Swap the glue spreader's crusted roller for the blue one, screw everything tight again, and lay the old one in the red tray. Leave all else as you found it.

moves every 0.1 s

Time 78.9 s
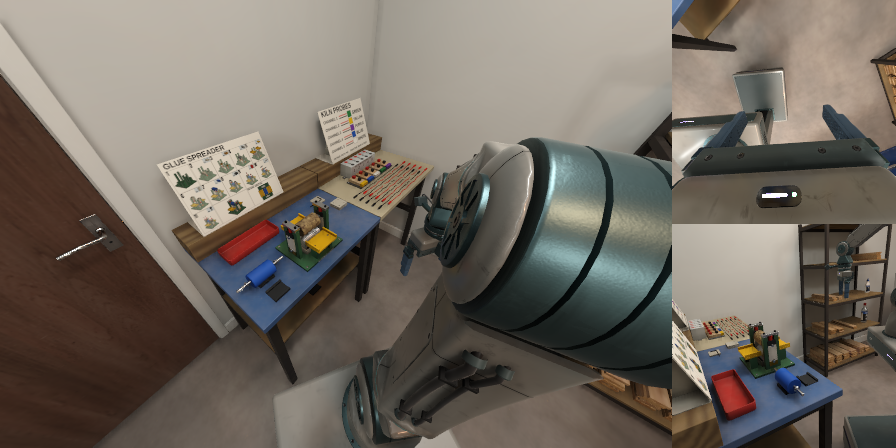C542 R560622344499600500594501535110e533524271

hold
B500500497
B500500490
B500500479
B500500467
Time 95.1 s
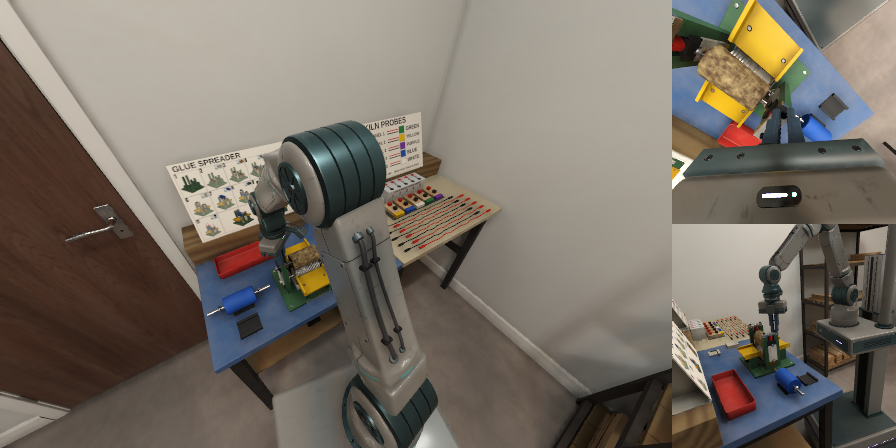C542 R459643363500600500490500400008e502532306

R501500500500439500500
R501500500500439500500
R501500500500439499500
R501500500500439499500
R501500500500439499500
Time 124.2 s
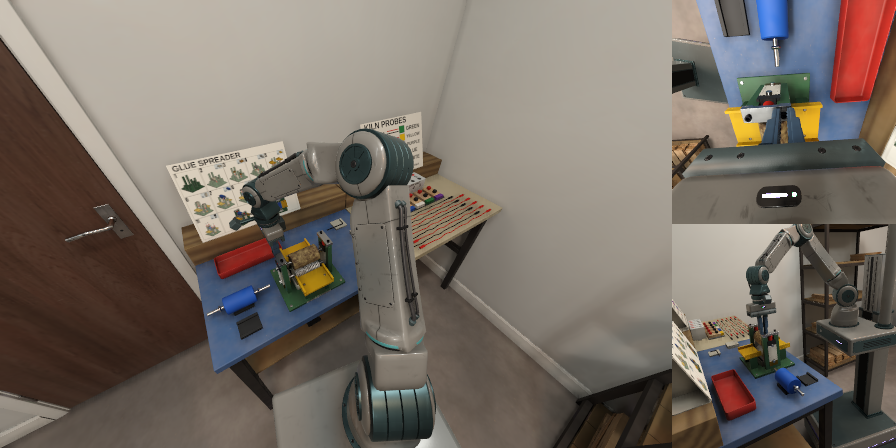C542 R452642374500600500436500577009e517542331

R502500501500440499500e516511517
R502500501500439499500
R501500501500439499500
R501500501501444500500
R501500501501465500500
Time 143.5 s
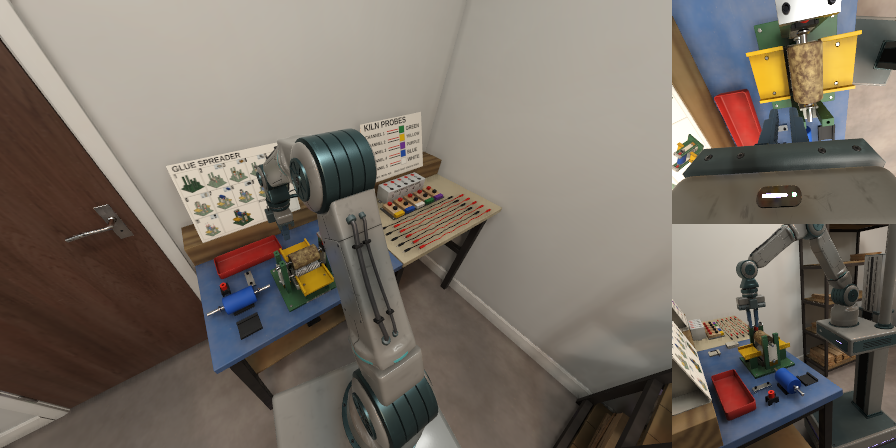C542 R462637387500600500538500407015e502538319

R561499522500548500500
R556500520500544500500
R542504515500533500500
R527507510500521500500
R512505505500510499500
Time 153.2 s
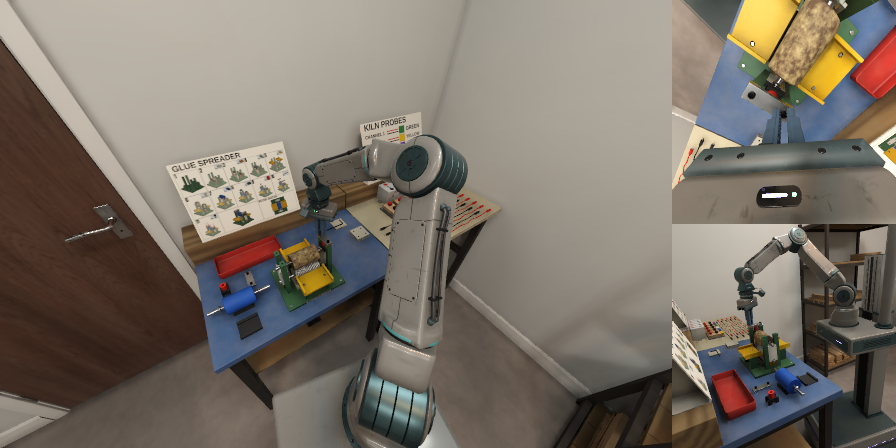C542 R487643397500600500402500522008e542548337

R500500499500487500500
hold
hold
R500500499499525500514
R500500499499550500508
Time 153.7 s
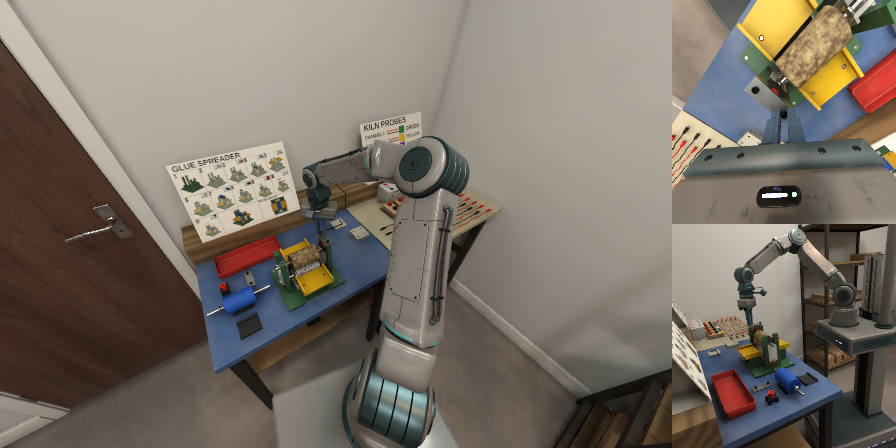C542 R487643397500600500403500523021e541548337

R499499500500561500500
R500499501501561501500
R501500500500561501500
R500500500500561501500
R499500500500560500500e485494494
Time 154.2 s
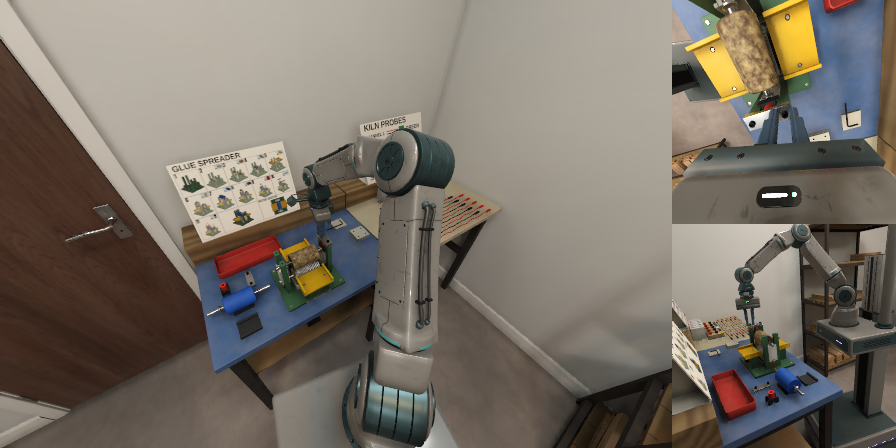C542 R487643397499600500479500598016e531543332

R500500500500560500500
R501500500500561500500
R500500500500561501500
R499499500500561501500
R500499500500561501500
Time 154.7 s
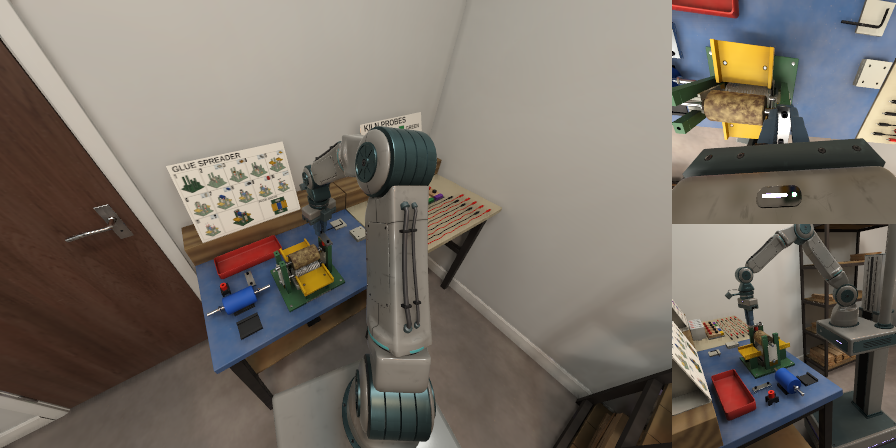C542 R487643397500600500579500561016e523540329

R500500500500560500500
R500500499500560500500
R500500500500561501500
R501500500500561501500
R501500500500560501500e490500497
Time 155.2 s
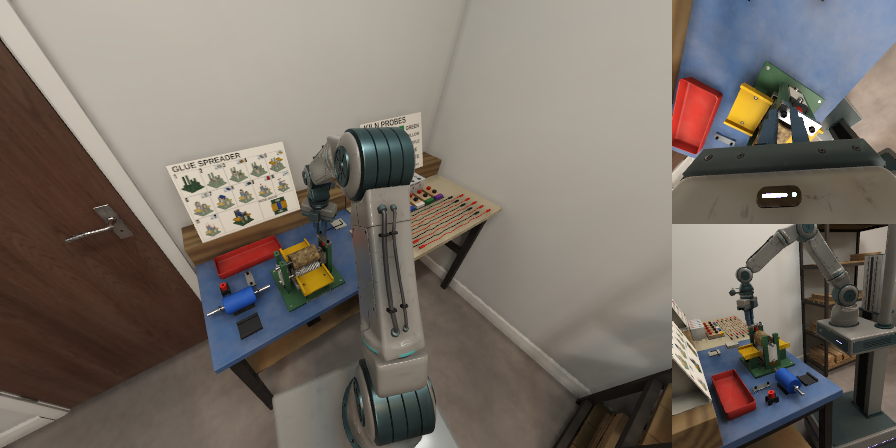C542 R487643397500600500589500455016e515539326

R500500500500560500500
R500500500500561500500
R499500500500561501500
R500500500500561501500
R501500500500561500500
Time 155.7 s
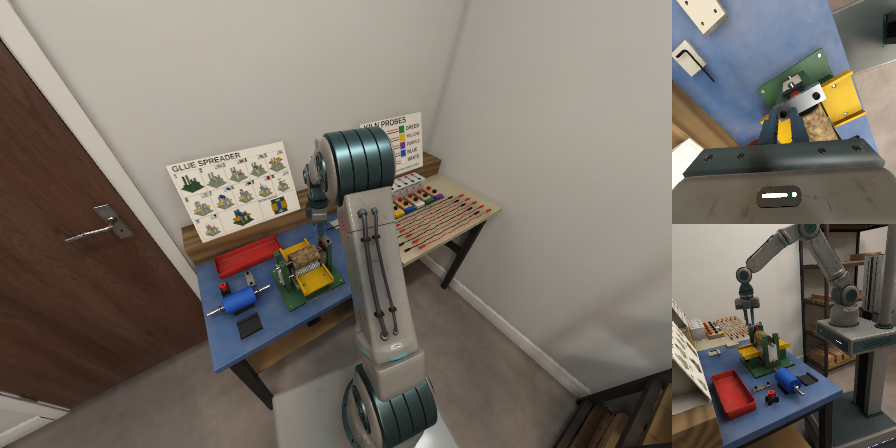C542 R487643397499600500498500400016e508539324

R500501500500560500500
R500501500500552500484
R500500500500511500500
R500499499500466500500
R500499499500443500500e517498504
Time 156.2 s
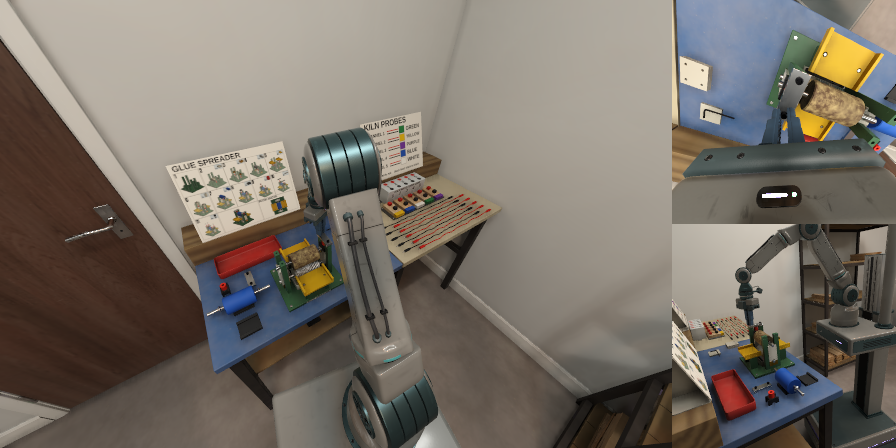C542 R487643397500600500457500410008e505539323

R500499499500438499500
R500499499500438499500
R500499499500438500500
R500499499500438500500
R500499499500438499500
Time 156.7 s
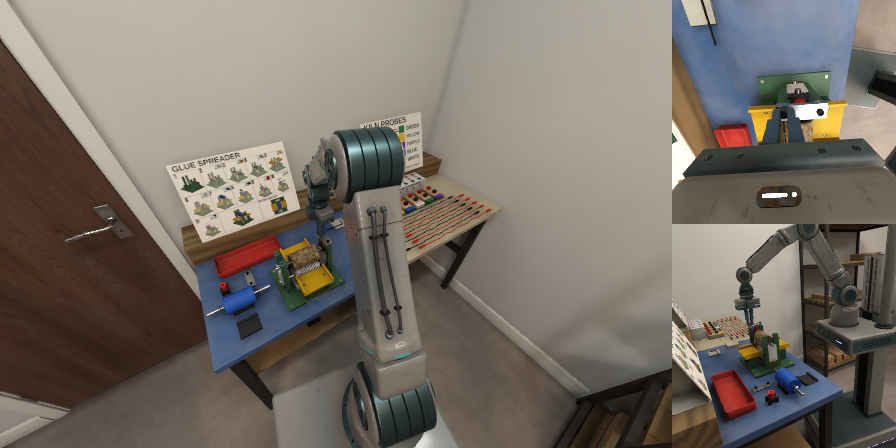C542 R487643397500600501563501422008e513539325

R500499499500439499500
R500499499499439499500
R500499499499439499500e517502507
R500499499499439499500
R500499499499439500500
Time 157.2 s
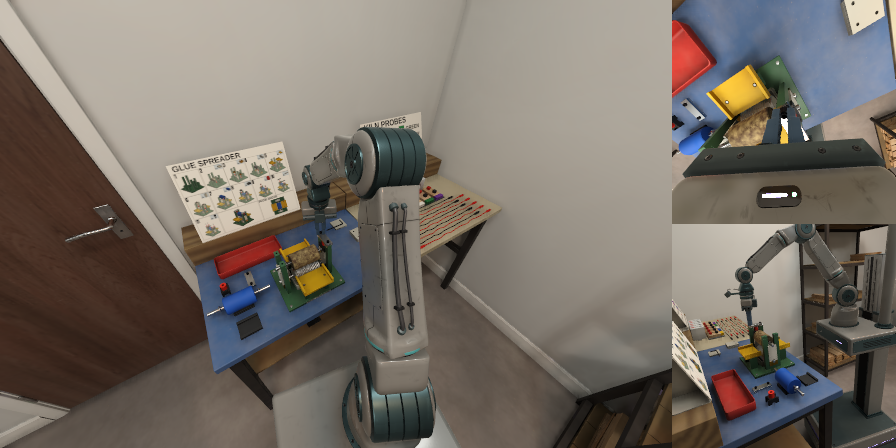C542 R487643397500600500597500524008e521540328

R500499499500439500500
R500499499500439500500
R500499499500439499500
R500499499500439499500
R500499499500439499500
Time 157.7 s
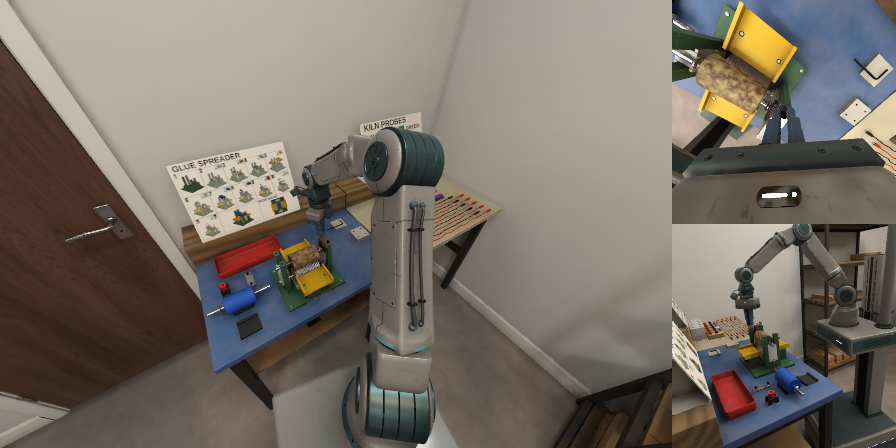C542 R487643397500600500520500598008e528542331

R500499499500440499500e519507508
R500499499500440499500
R500499499499439500500
R500499499499439500500
R500499499500439500500
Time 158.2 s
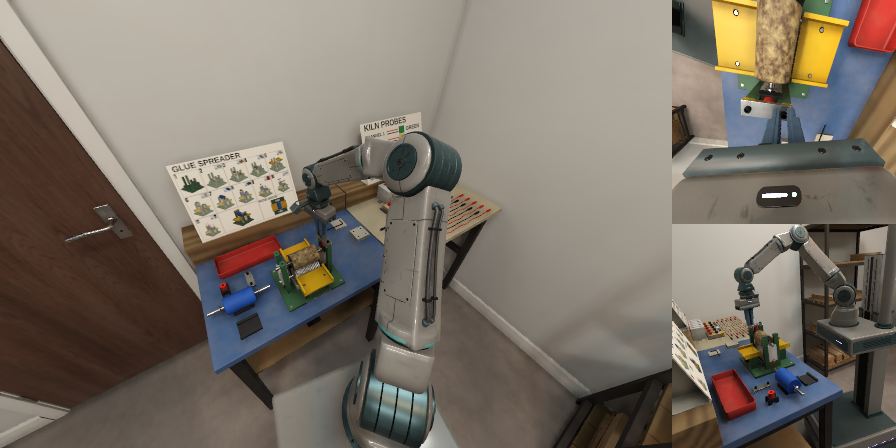C542 R487643397500600500420500561008e538546335

R500499499500444500500
R500499499500464500500
hold
hold
hold
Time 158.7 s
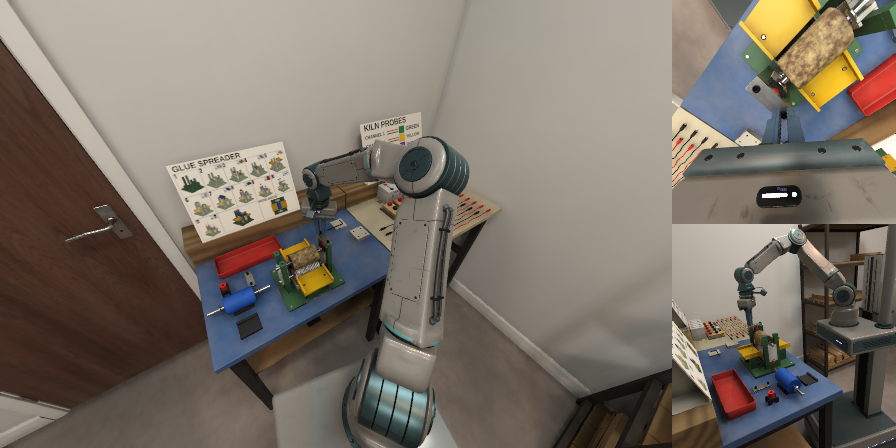C542 R487643397500600500401500510008e543548337

R500499499500525500514
R500500499500550500507
R500500499500561500500
R500500500500561501500e484492493
R500499501500561501500
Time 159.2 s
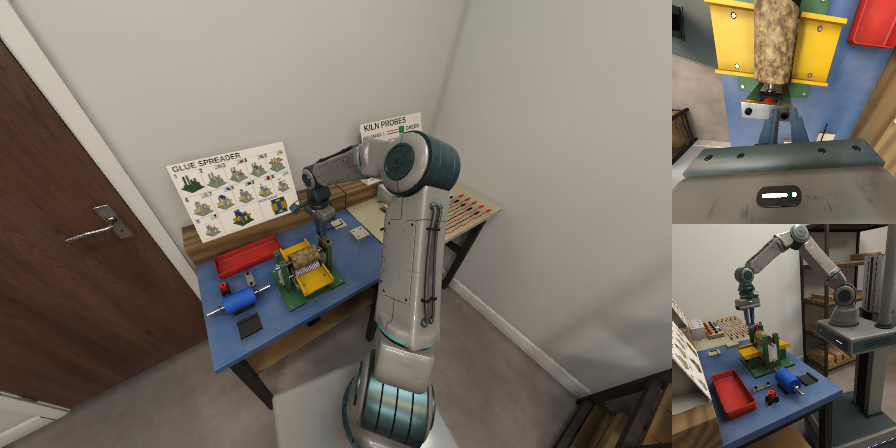C542 R487643397500600500439500579015e535544334

R501500500500561501500
R500499500500560500500
R500500500500560500500
R500500500500561501500
R500500500500561501500
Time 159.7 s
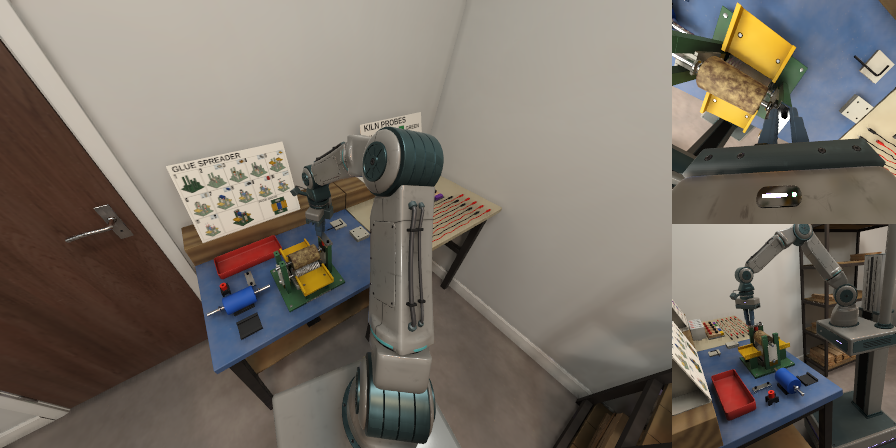C542 R487643397500600500545500589015e526541330

R500499500500561501500
R500500500500560500500
R500500500500560500500e488499496
R500500500500561501500
R500500500500561501500
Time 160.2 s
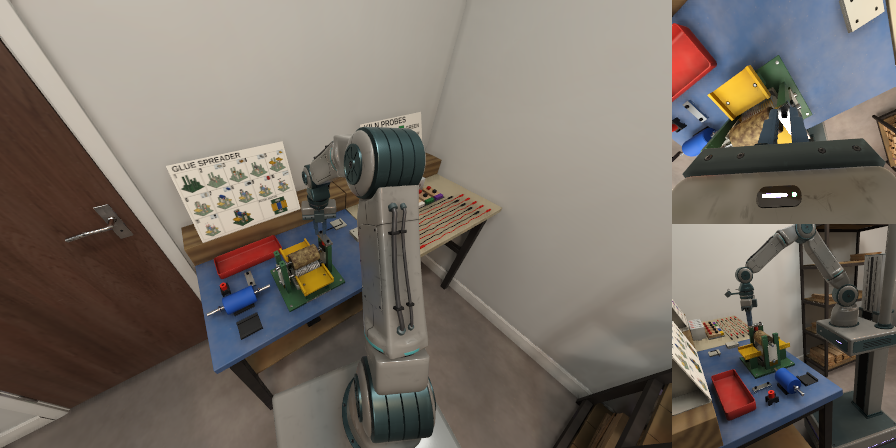C542 R487643397500600500600500498015e519540327

R500500499500560501500
R500500500500560500500
R501500500500561500500
R500500500500561501500
R500500500500561501500
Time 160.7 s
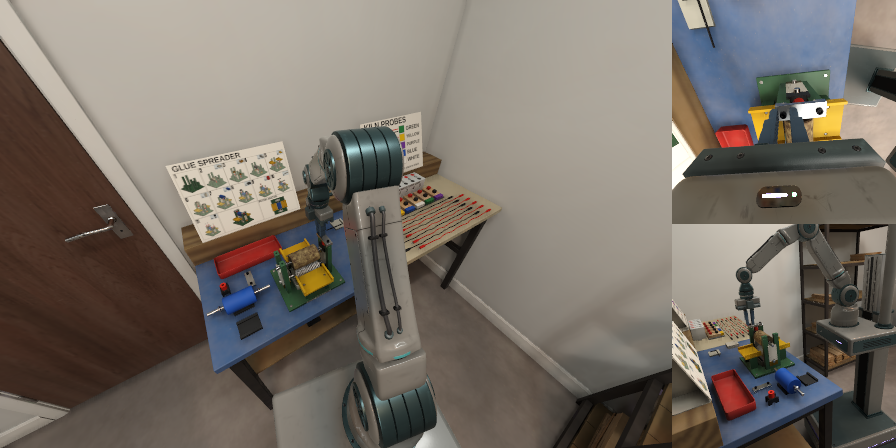C542 R487643397500600500542500409015e511539325

R500500500500561500500
R500500500500560500500
R500500500500560500500
R500500500500553500484e491500497
R500500500500511500500
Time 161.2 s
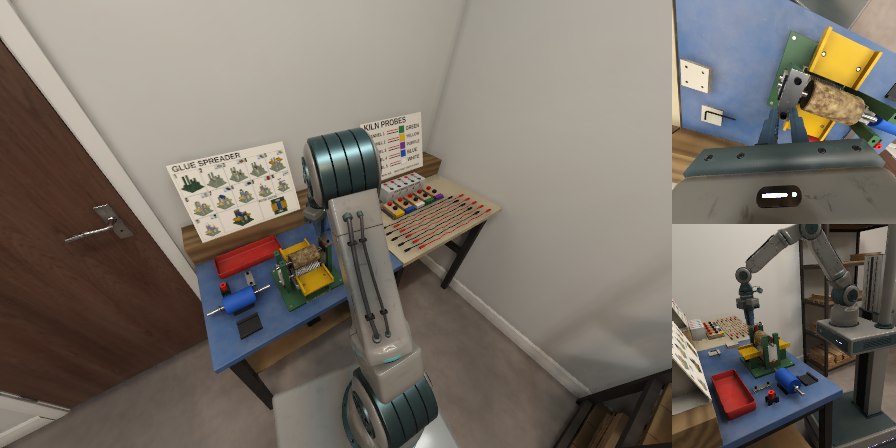C542 R487643397500600500440500420014e504540323

R501500500500466500500
R500500499500443500500
R500500499500439500500
R500500499500438499500
R500500499500438499500
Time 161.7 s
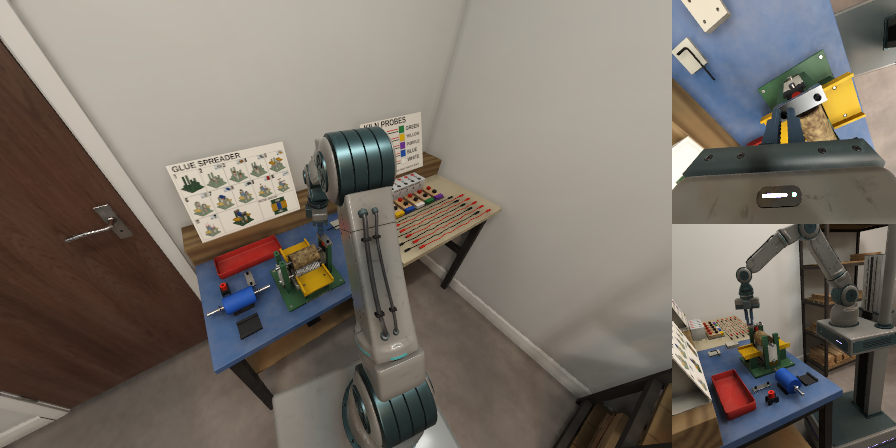C542 R487643397500600500523500403009e510539324

R500500499499439499500
R500500499499439500500
R500500499499439500500
R500500499500439499500e517502505
R500500499500439499500
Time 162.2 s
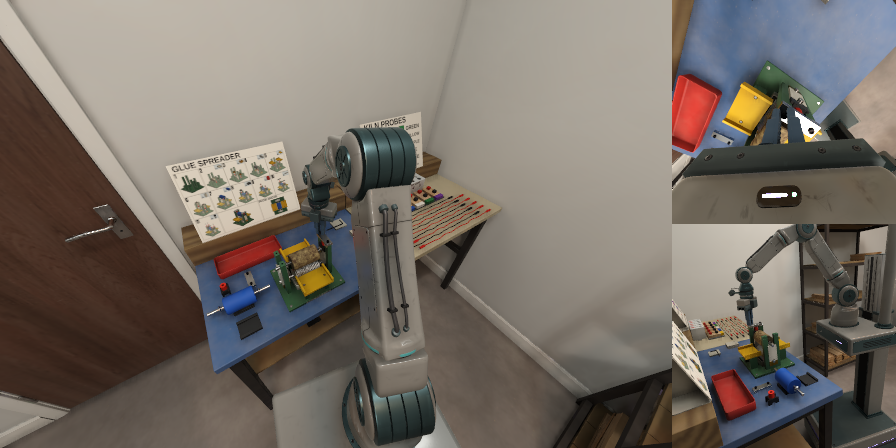C542 R487643397500600500598500479009e517539327

R500500499499439499500
R500500499499439499500
R500500499500439500500
R500500499500440500500
R500500499500440499500
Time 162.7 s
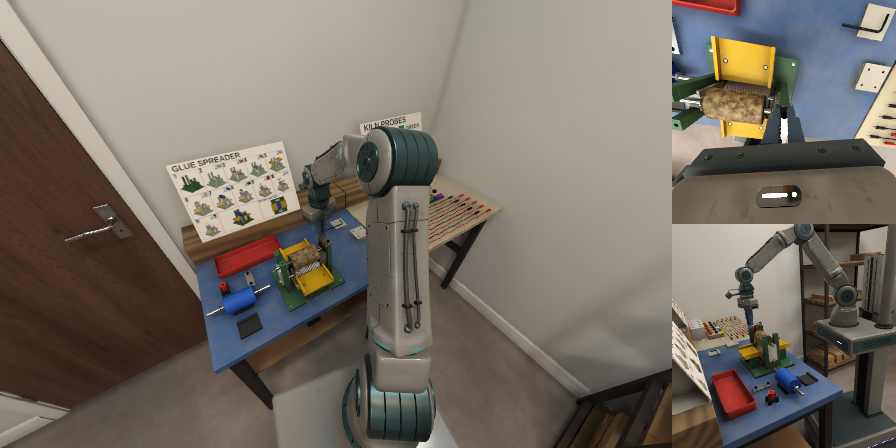C542 R487642397500600500561500579009e525541329

R500500499500439499500
R500500499500439499500e518506508
R500500499500439499500
R500500499499439499500
R500500499499439499500
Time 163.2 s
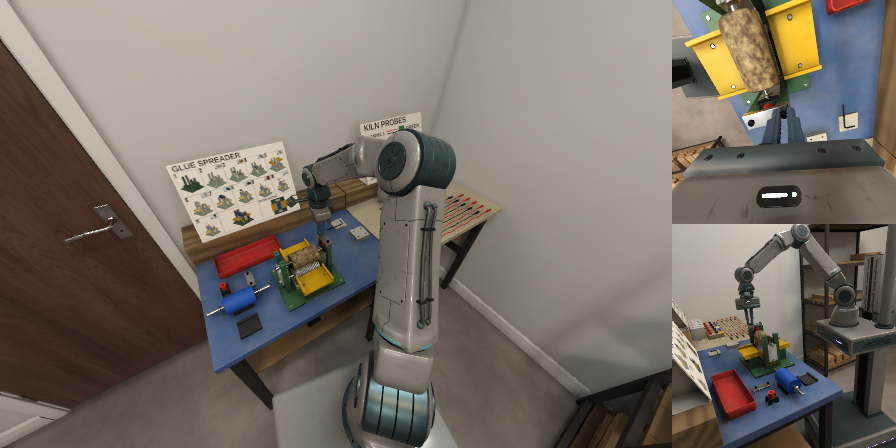C542 R487642397500600500454500589009e534544333

R500500500500440500500
R500499500500440500500
R500498500500443500500
R500498500500464500500e513508506
R500499500500487500500
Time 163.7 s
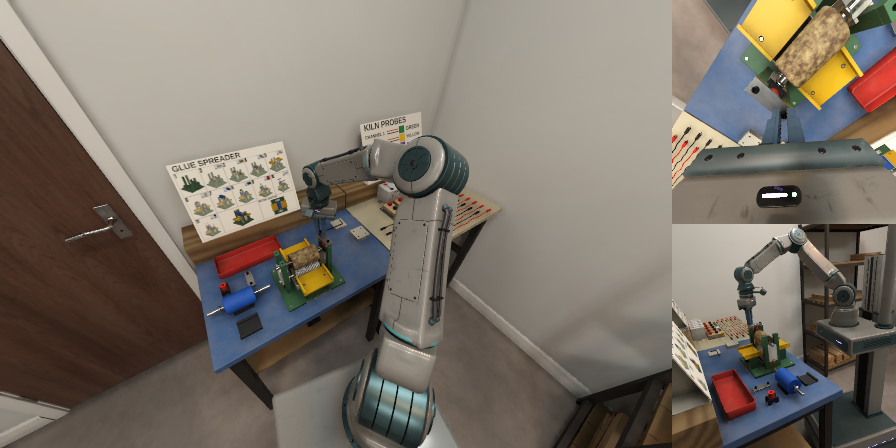C542 R487642397500600500401500512009e542548337

hold
hold
R500500500500500500514
R500500500500500500507
R500498500500504500500
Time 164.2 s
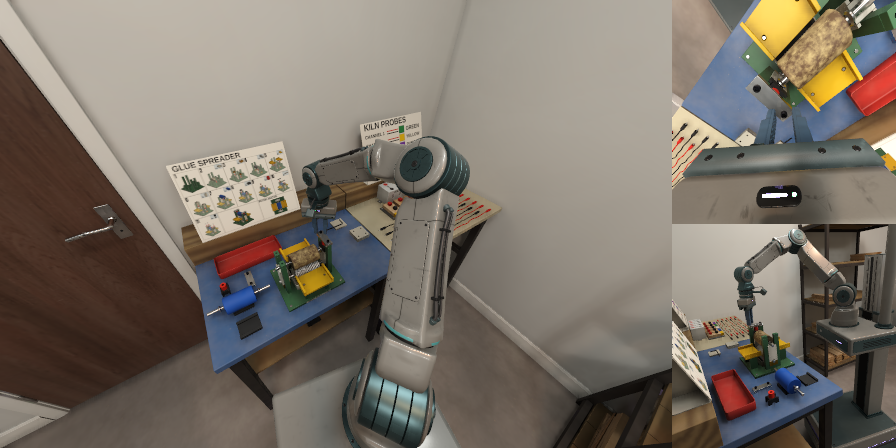C542 R487642397500600500401500510018e543548337

R500493499500523500500
R501488497500544500500
R502490496500555500500
R503496495500557501500
R503500495500557501500
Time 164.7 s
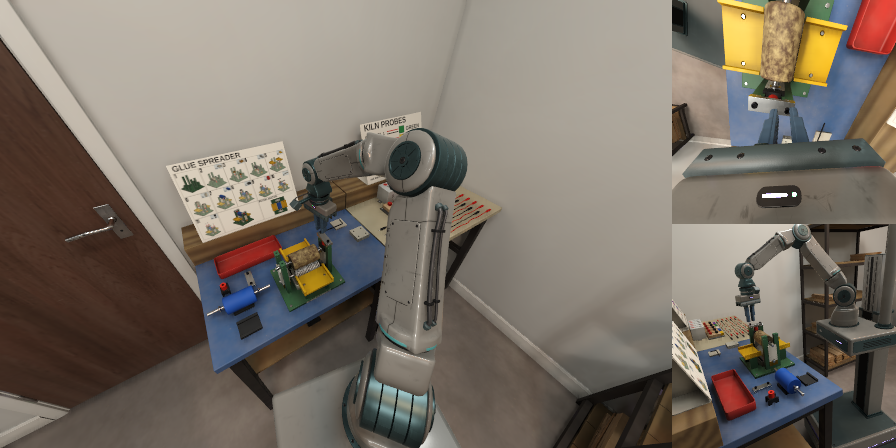C542 R488638395500600500435500576016e536542331

R503500495500557500500
R503499495500557500500
R504499495500558500500
R504500494500558501500e490493491
R503501495500557501500e491494492
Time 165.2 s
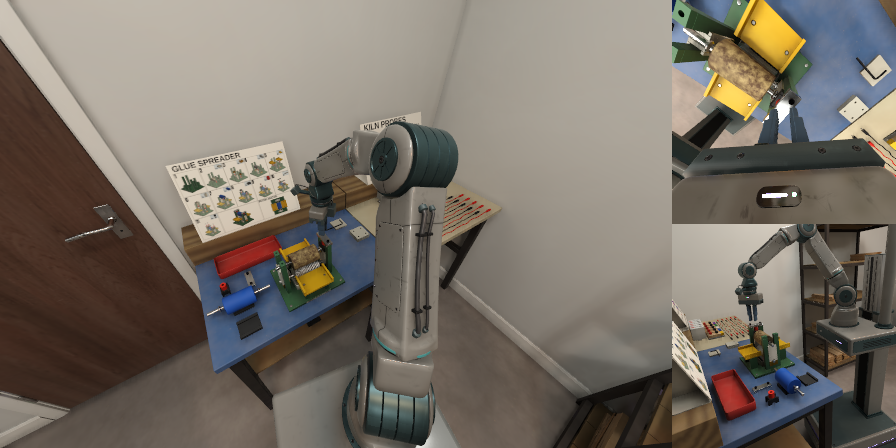C542 R490638393500600500534500594016e529538325

R503500495500557501500e489495492
R503500495500557500500e488495491
R503500494500558500500e489495492
R503500495500558501500
R503500495500557501500
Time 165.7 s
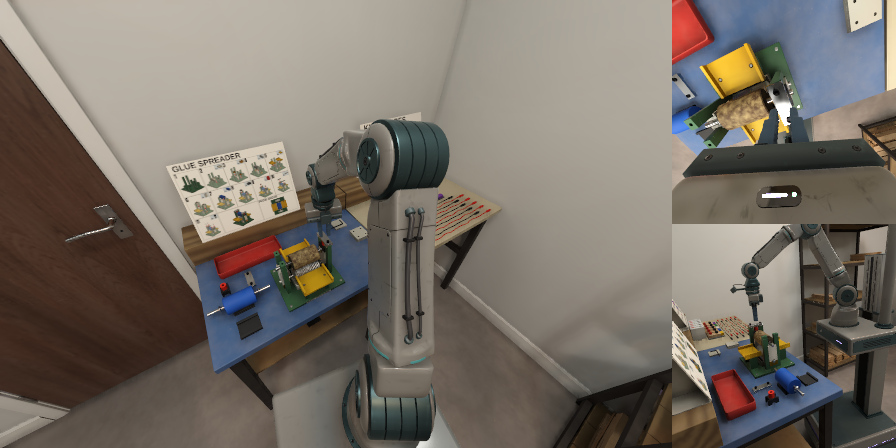C542 R492639390500600500599500515016e523535321

R503500494500557501500
R503500494500557500500
R504500495500558500500
R504500495500558501500
R503500495500557501500
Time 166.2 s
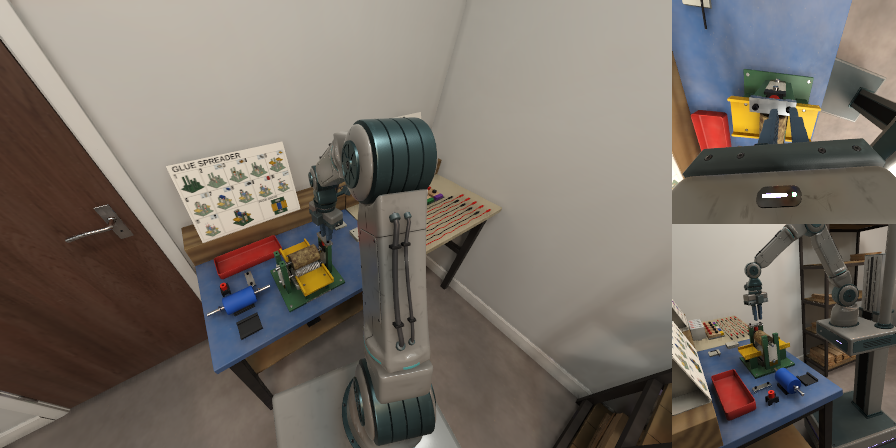C542 R494639387500600500561500421016e518533316

R502502496500557501500
R502506497500556500500
R502510498500550500500
R501511499500541500500
R500507500500524500500
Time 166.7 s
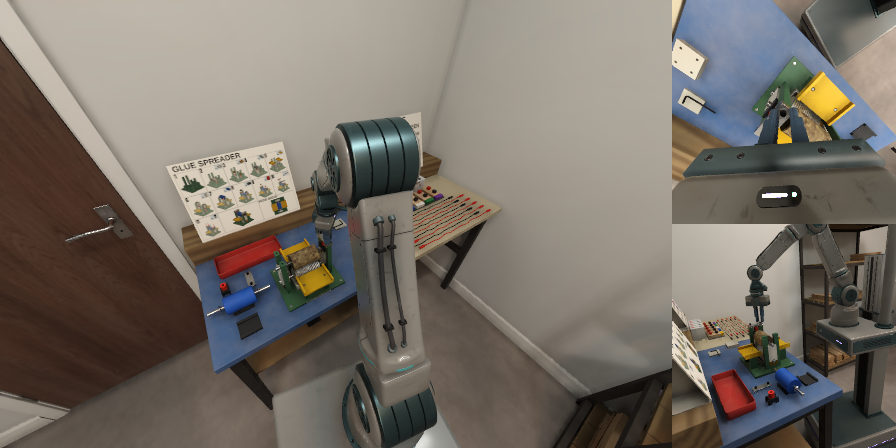C542 R494642386500600500472500404016e513534315

hold
R500500500
hold
R500500500500500500484
hold
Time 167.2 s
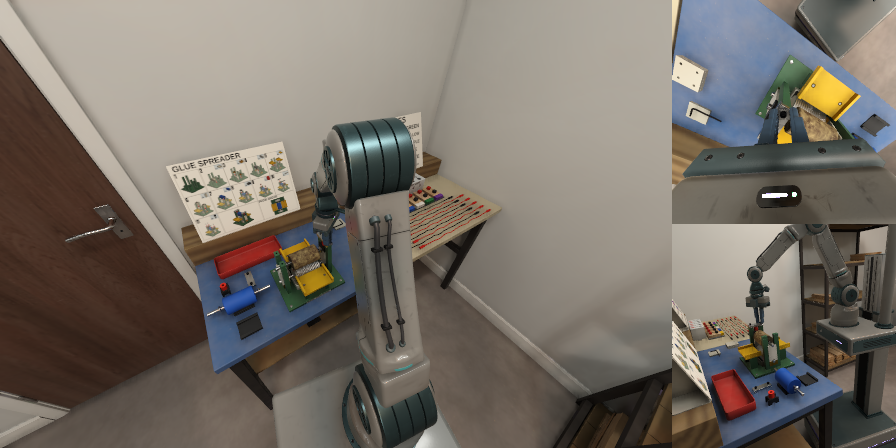C542 R494643386500600500465500406011e512534316

hold
hold
R500500499500496500500
R500500499500475500500
R500500499499452500500e513500503
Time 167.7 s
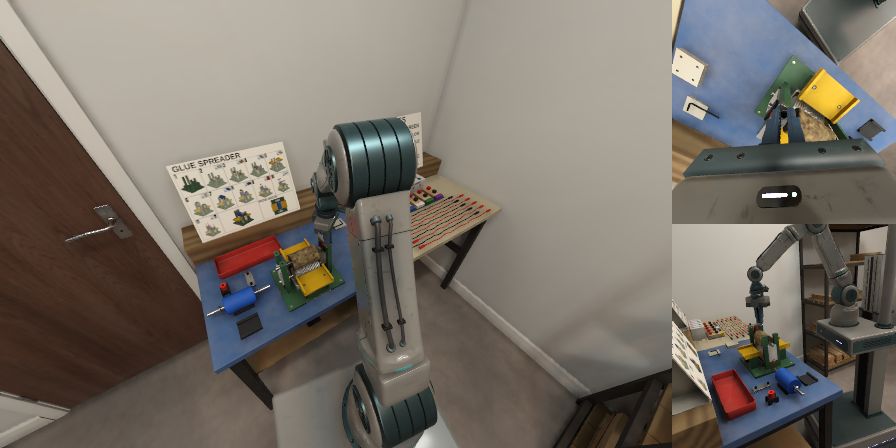C542 R494643386500600501479501402009e513534316

R500500499499441500500
R500500499499439500500
R499500499500439499500
R499500499500439499500
R500500499499440500500
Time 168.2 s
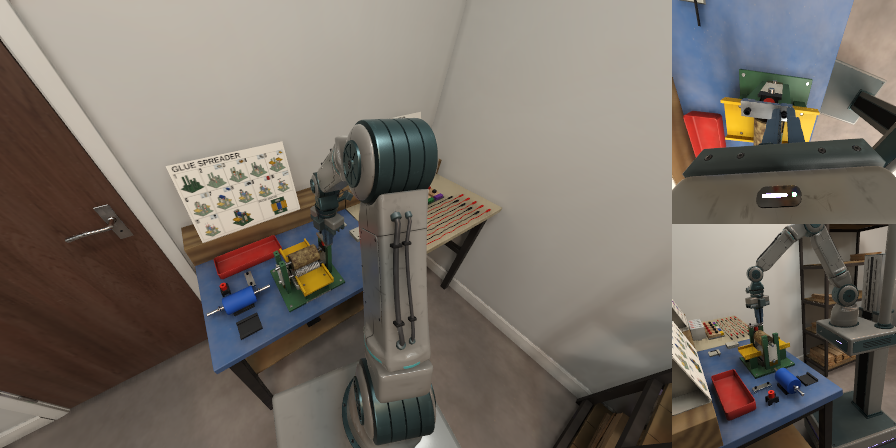C542 R494643386500600501578500438008e519534317

R500500499499440500500
R500500499500439499500
R500500499500439499500
R500500499499439499500e515502505
R500500499499439499500
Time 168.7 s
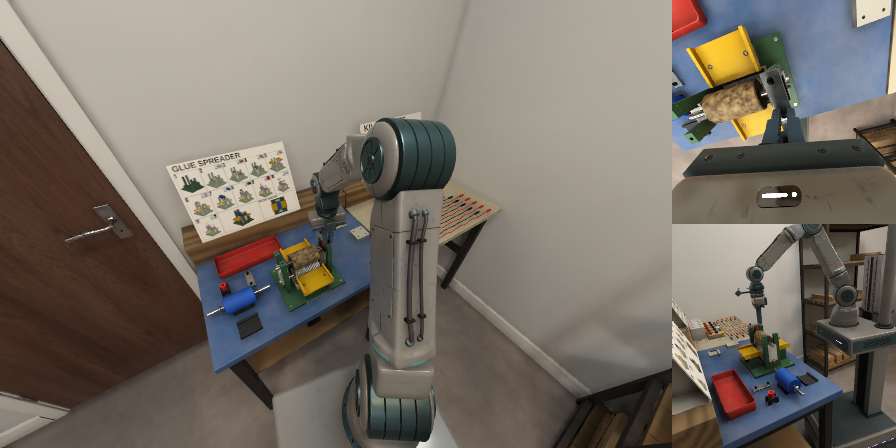C542 R494643386500600500590500543008e526535320

R500500499500439499500
R500500499500439499500
R500500499500439499500
R500500499499440499500e518505506
R500500499499440499500
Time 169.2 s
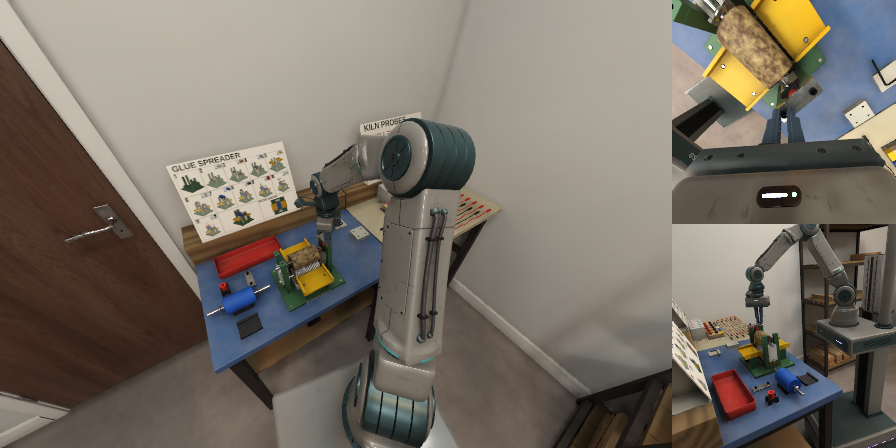C542 R494643386500600500500500600008e533536322

R500500499500439500500
R500500499500439500500
R500500499500440500500
R500500500500440499500
R500500500500443499500e521511510
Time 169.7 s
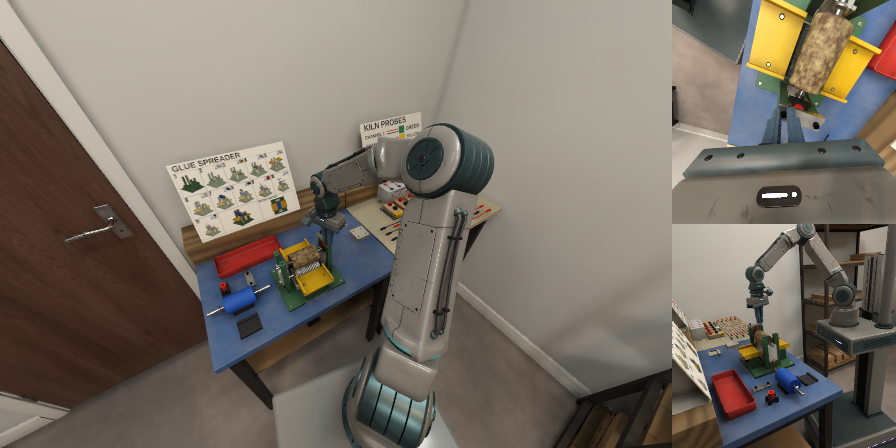C542 R494643386500600501410500544008e543540326

R500500500499464500500
R500500500499487501500
R500500500500498500500
hold
R500500500500504500514
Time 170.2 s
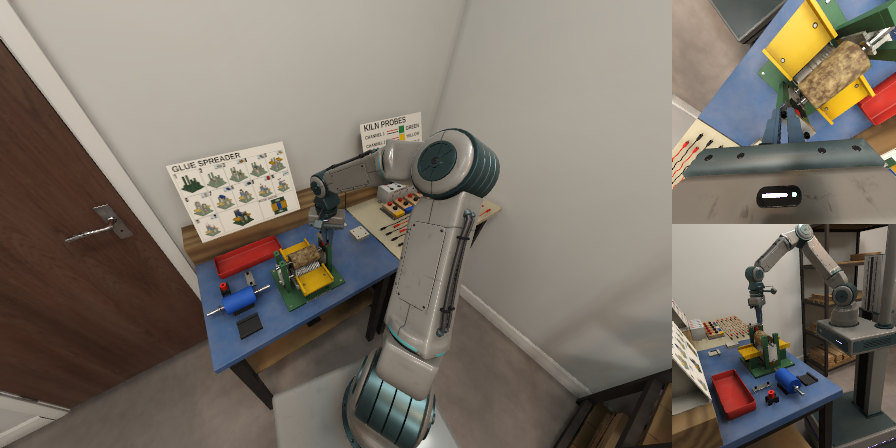C542 R494643386500600500401500513008e547542328

R500500500500525500508
R500500500500548500500
R500499500500559500500
R500499500500561501500
R500500500501561501500
